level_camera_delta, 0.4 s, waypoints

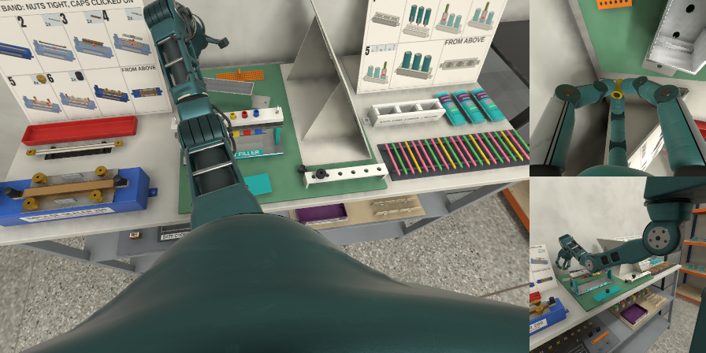R -229 480 644, -28 91 32, -51 14 -85, 9, tips 0 -12 152, 11 6 152, -11 7 151. Base. Head -7 62. Camera 574, 0 88 47, 100 0 0

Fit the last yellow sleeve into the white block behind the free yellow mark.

R551478427491494496491t500510495i487493492m512493493
